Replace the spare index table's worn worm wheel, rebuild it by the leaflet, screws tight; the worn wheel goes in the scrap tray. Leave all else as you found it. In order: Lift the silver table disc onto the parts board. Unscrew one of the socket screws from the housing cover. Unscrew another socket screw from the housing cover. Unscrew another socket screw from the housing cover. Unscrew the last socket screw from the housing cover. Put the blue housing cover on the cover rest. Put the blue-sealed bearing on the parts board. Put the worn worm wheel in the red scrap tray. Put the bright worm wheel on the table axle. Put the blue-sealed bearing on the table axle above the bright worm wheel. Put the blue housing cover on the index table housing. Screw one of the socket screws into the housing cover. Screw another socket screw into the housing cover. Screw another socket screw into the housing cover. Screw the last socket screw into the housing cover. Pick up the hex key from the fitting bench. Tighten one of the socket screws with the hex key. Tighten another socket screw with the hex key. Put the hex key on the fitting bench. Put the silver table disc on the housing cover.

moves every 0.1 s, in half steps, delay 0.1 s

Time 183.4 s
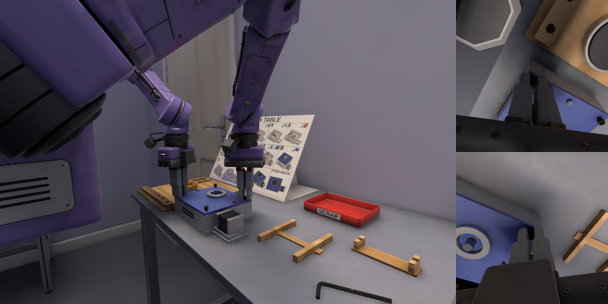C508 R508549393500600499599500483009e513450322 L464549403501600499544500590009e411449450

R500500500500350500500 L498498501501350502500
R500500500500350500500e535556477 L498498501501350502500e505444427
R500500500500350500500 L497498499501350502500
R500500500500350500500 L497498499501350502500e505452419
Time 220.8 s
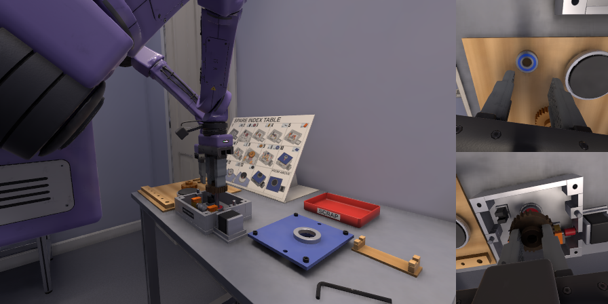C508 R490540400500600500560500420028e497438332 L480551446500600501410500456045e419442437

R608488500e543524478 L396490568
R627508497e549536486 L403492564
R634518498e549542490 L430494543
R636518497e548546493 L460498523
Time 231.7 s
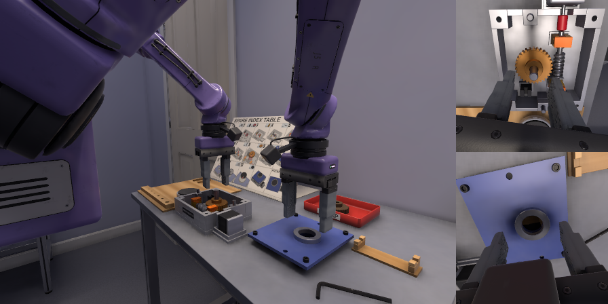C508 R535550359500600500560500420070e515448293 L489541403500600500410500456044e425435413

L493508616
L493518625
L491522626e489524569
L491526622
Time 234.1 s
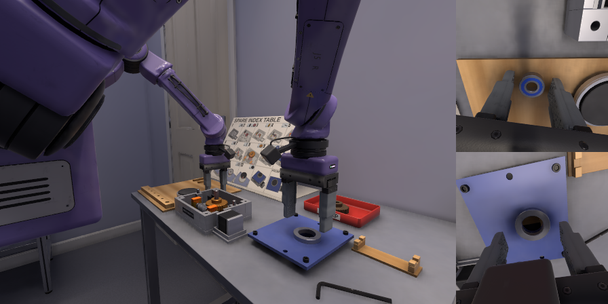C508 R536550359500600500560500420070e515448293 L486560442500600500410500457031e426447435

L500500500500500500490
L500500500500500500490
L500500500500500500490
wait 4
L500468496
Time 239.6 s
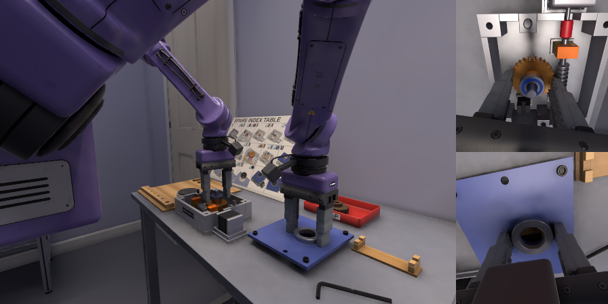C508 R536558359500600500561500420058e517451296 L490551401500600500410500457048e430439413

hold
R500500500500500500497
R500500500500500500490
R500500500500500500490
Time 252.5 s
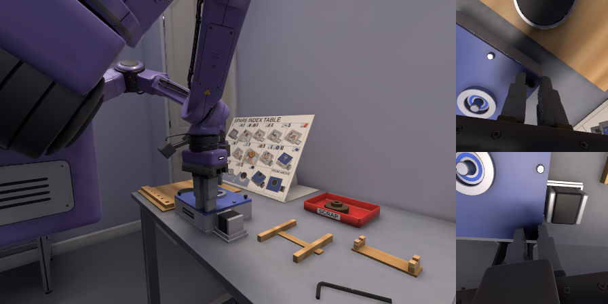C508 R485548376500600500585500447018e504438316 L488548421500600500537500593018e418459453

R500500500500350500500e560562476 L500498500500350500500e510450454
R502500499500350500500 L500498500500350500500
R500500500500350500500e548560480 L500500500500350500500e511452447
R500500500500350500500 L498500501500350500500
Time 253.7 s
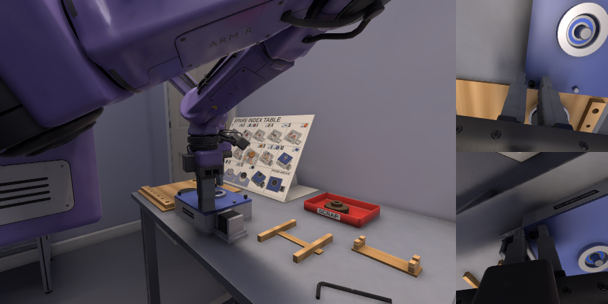C508 R485548376500600499450501587018e525466307 L488548421500600500424500435018e425437421

R500500500500584500500e492476502 L500500500500584500500e489512548
R500502500500634500500 L500500500500634500500
R500502500500650500500e480450508 L500500500499650498500
R500502500500652500500 L501500502499652498500
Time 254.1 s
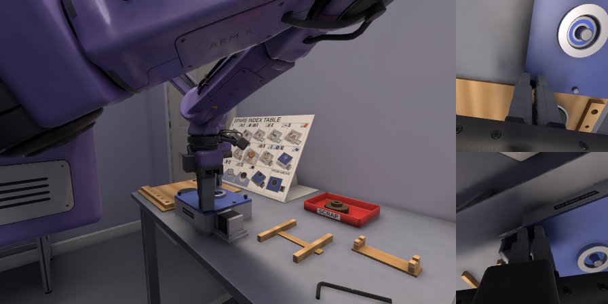C508 R485548376500600500469500595009e524465307 L488548421499600500412500452009e424438424

R498502501500652500500e472448512 L501500502497650499500e482538577
R498502501500652500500 L501500502498650501500
R498502501500652500500e466446518 L501500502500650500500e484548574
R498502501500650500500 L501500502500650500500
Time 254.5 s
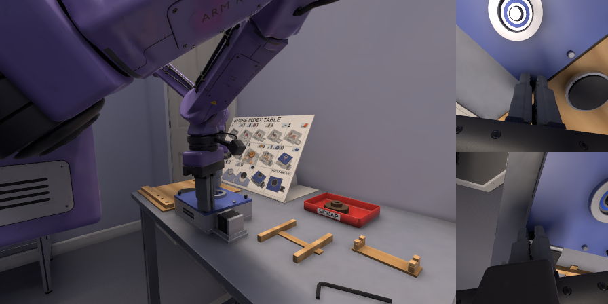C508 R485548375500600500554500584009e520455309 L488548421500600500407500538008e422444437

R499502503500650500500e458444519 L503500501499650498500
R499502503500650500500 L503500501497650499500
R501502502501652502500e447442523 L502500499497650499500e487556552
R501502502501652502500 L502500499500650500500
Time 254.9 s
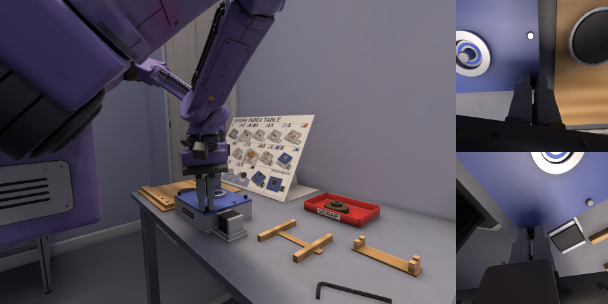C508 R485548375500600500599500512009e512446312 L488548421500600500471500596008e419452447

R501502502500652500500e435444527 L502500499500650500500e491556543
R501502502500650500500 L502500499500650500500
R501502502499650498500e424450533 L502500499498650501500e491558534
R501502502499650498500 L502500499497650499500
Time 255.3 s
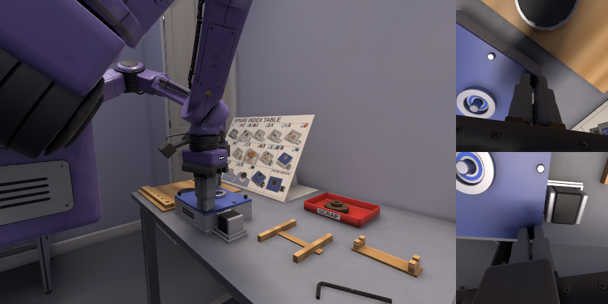C508 R485548376500600500572500430008e502436317 L488548421500600501555500583008e418461454

R501502502499652498500e417458536 L502500499497650499500e491554527
R501502502502652499500 L502500499499652498500
R501502502501652497500 L502500499499652498500e495554521
R500502500501650497500 L502500499500652500500
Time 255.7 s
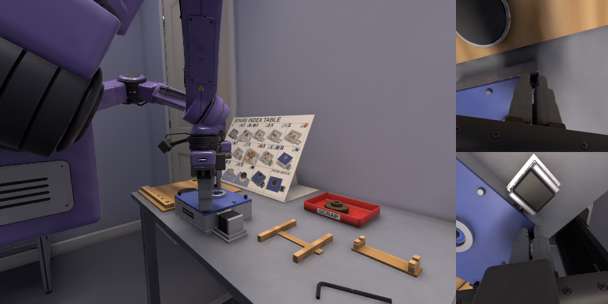C508 R485548376499600499491499400008e488429322 L488548421500600500600500510008e416470459

R502502499499650498500e422484532 L502500499500650500500e495550516
R502502499500650500500 L500500500499650498500
R502502499500650500500 L500500500499650498500e495548512
R502502499499650498500 L500500500500650500500
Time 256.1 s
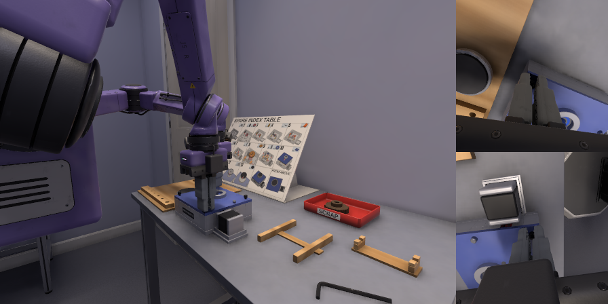C508 R485548376499600500417499444008e475425327 L488548421500600500571500429008e416478461

R502502499499624498500 L500500500500624500500e500538504
R502502499499576498500 L500500500500578500500
R500502500499532498500
hold
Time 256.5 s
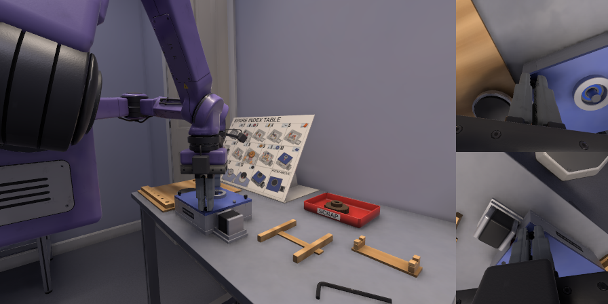C508 R485548376499600500401499515008e464425331 L488548421500600500504500400008e415485462

hold
hold
R500502500500450500510 L500500500500450500510
R500502500500400500500 L500500500500402500500e501474497
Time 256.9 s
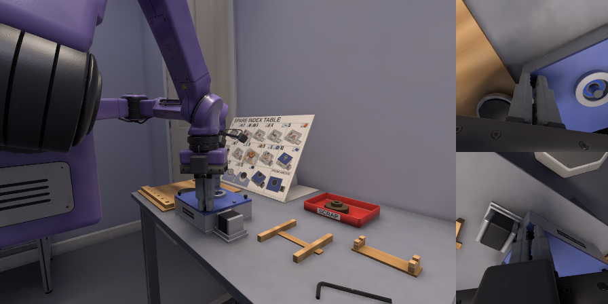C508 R485548376500600500402500519008e463425331 L488548421500600500500500400008e415485462

R500502500500360500500 L500500500500362500500
R500500500500350500500e574502473 L501500497500352500500e503458492
R500500500500348500500 L500500500500350500500
R500498500500350500500 L500498500500350500500e504454487
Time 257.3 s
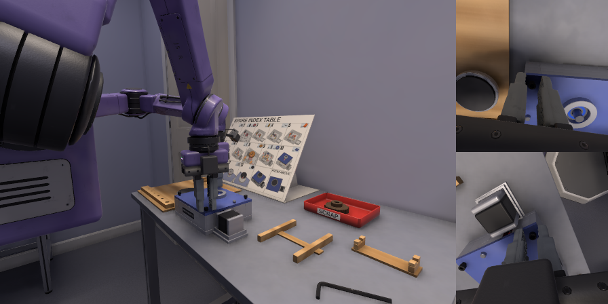C508 R485548376500600500411500455018e472425329 L488548421500600500561500421018e415479462

R500498500500350500500 L500498500500350500500
R500500500500350500500e582522466 L500498500498348501500e505454484
R500500500500350500500 L500500500500348500500
R502500499500350500500e588536466 L500500500500348500500e505454479
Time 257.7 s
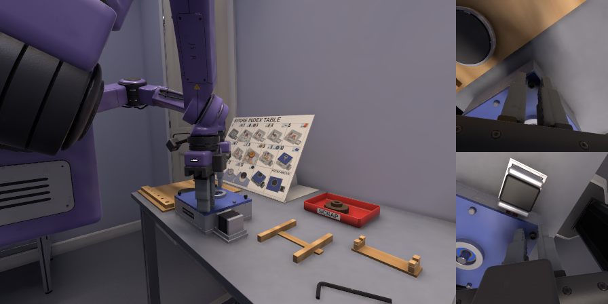C508 R485548376500600500479500402018e485428323 L488548421500600500600500497018e416471459

R502500499500350500500 L500500500500350500500
R500500500500350500500e582548466 L499500498498350501500e507452474
R500500500500350500500 L500500500498350501500
R500500500500352500500e572558469 L500498500500350500500e508450464
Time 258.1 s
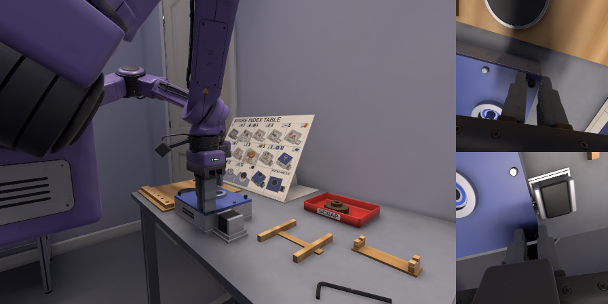C508 R485548376500600500563500422018e499434318 L488548421500600500566500576018e417463455

R500500500500352500500 L500498500500350500500
R500500500500350500500e561562475 L500498500500350500500e509450457
R500500500500350500500 L500500500500348500500
R500500500500350500500e551562480 L500500500500348500500e513450448
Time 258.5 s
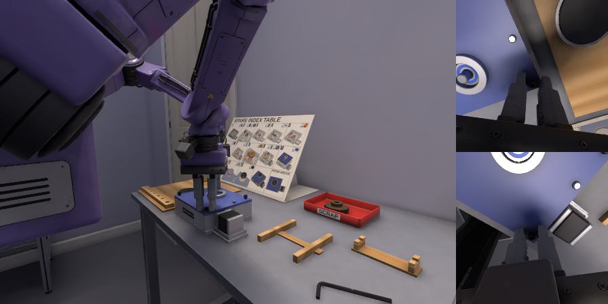C508 R485548376500600500600500499018e511444313 L488548421500600500483500599018e419454448

R500500500500350500500 L500500500500350500500
R500500500500350500500e541560483 L500498500500350500500
R500500500500350500500 L498498501500350500500
R500500500500350500500 L498498501500350500500e513462434
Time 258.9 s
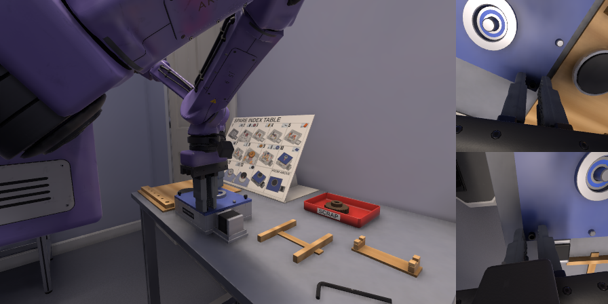C508 R485548376500600500564500577018e519454310 L488548421500600500413500549018e421445439

R500500500500350500500 L500500500500350500500
R500502500502350499500e525554487 L500500500500350500500
R500502500500348500500 L501500502500350500500
R500500500500364500482e519550488 L501498502500366500482e511482435
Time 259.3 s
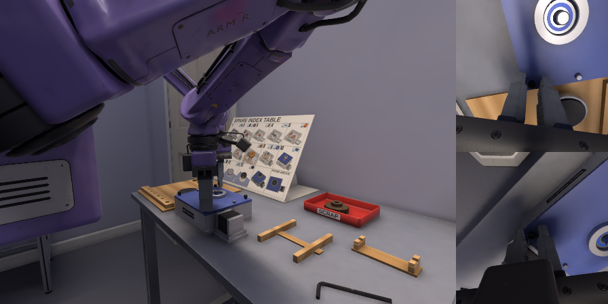C508 R485548376500600500482500598018e524463308 L488548421500600500407500464018e424439427

R500500500500448500500 L500498500500448500500
R500500500500542500500 L500500500500542500500
R500500500500616500500e487462505 L500500500500616500500e487516561
R500500500500644500500 L500500500499644498500
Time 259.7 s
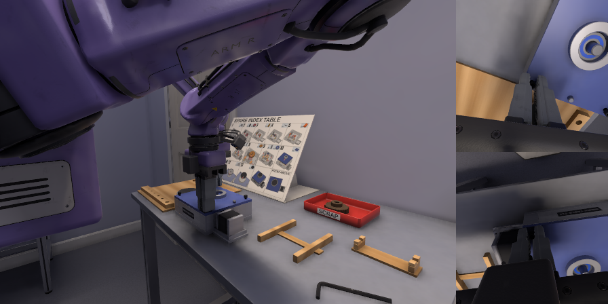C508 R485548376500600500442500582009e525467307 L488548421500600500430500428009e425437420

R498500501500650500500e479452511 L500500500499650498500
R498500501500650500500 L500500500499650498500
R498500501500652500500e471448513 L500500500498650501500e483542576
R498500501500652500500 L500500500498650501500
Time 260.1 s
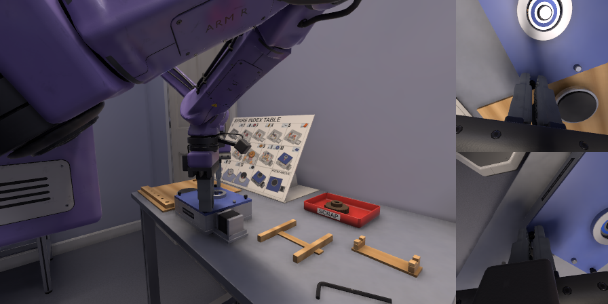C508 R485548376500600500523500597009e522459308 L488548421500600500400500505009e422442432

R498500501500652500500e464444517 L500500500498650501500e485552571
R499500503500650500500 L500500500497650499500
R499500503500650500500e455442521 L500500500499652498500e486556559
R499500503500650500500 L502500499499652498500
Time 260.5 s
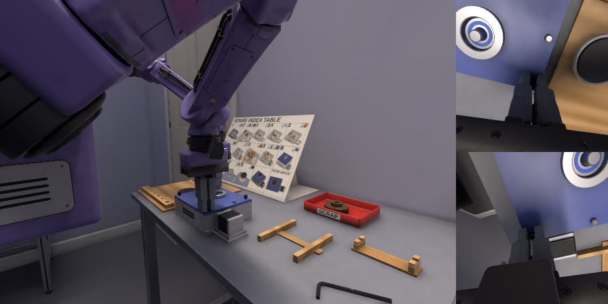C508 R485548375500600500590500543009e516449311 L488548421500600500441500581009e420449444

R501500502500652500500e444442522 L502500499500650500500e489556548
R501500502502652499500 L502500499498650501500
R501500502502652499500e433444528 L500500500498650501500e491556539
R501500502499650498500 L500500500498650501500
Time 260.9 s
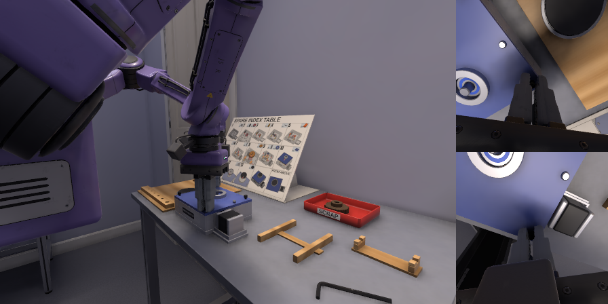C508 R485548375500600500591500458009e506439315 L488548421500600500525500597009e418459452

R501500502500650500500e423452533 L500500500499650498500e492554531
R501500502499650498500 L500500500499650498500
R501500502501652497500e417462532 L500500500499652498500e492554524
R501500502499652498500 L500500500500652500500
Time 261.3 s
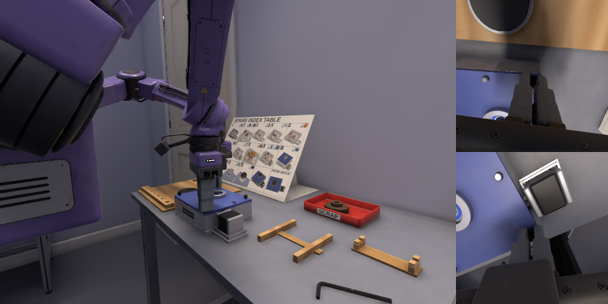C508 R485548376499600500524500403009e494431320 L488548421500600500591500542008e417467458

R503500501499650498500 L500500500500650500500e496552518
R503500501500650500500 L500500500500650500500
R502500499501650497500 L500500500500650500500e498550513
R502500499501650497500 L500500500500650500500
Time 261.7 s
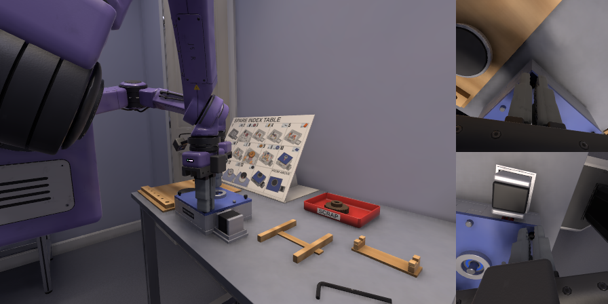C508 R485549376499600500440499420009e481426326 L488548421500600500590500456008e416476461

R502500499498650496500e421494530 L500500500500650500500e497550511
R502500499499634498500 L500500500499636498500
R502500499499552498500 L500500500499554498500
R500500500499458498510 L500500500500458500510e501486497
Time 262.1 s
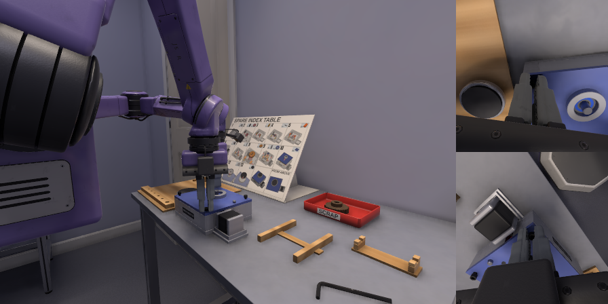C508 R485549376499600500400499494009e468425330 L488548421500600500524500403008e415484462

R500500500499384498500 L500500500500384500509
R500500500500356500500 L500502500499356503500e504460491
R502500499500348500500 L500500500500350500500
R499498498500348500500 L500500500500348500500e505458488
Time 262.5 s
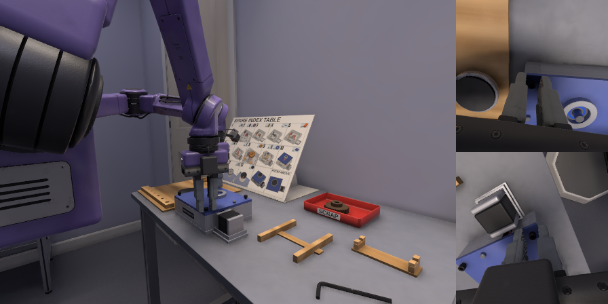C508 R485549376500600500411500455019e472425328 L488548421500600500561500421017e415480462

R500500500500350500500 L500500500500348500500
R500500500500350500500e581522469 L500500500498348501500e505454484
R500500500500350500500 L500498500500350500500
R500500500500350500500e585536465 L500498500500350500500e507452478
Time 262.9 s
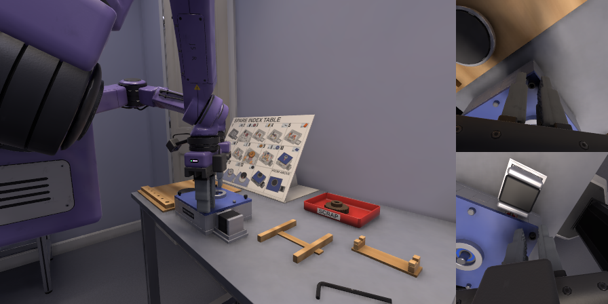C508 R485548376500600500479500402019e485428324 L488549421500600500600500497017e416472459

R500500500500350500500 L500498500500350500500
R500500500500350500500e582550466 L499500498500350500500e507454474
R500500500500350500500 L500500500500348500500
R500500500500352500500e575558470 L500500500498348501500e509450466
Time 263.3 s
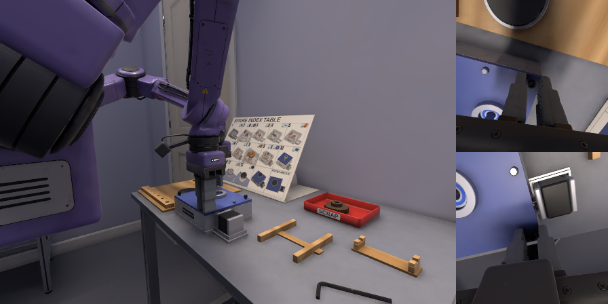C508 R485548376500600500563500422019e499434318 L488548421500600500566500575017e417463455

R500500500500352500500 L500498500500348500500
R500500500500350500500e561560475 L500498500500350500500e510450459
R500500500500350500500 L500498500500350500500
R500500500500350500500e550562479 L500500500500350500500e511454452
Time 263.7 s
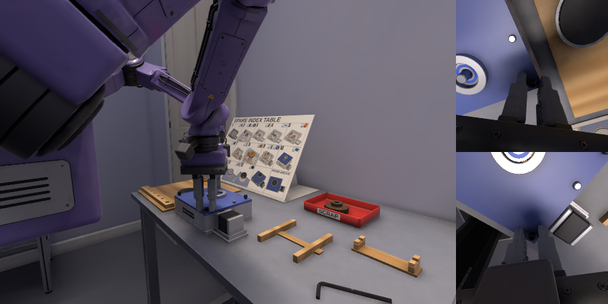C508 R485548376500600500600500499019e511444313 L488548421500600500483500598017e419454449

R500500500500350500500 L500500500500350500500
R500500500500350500500e540560481 L500500500500350500500
R500500500502350499500 L500500500500350500500
R500500500502350499500e531556486 L500498500500350500500e513460434
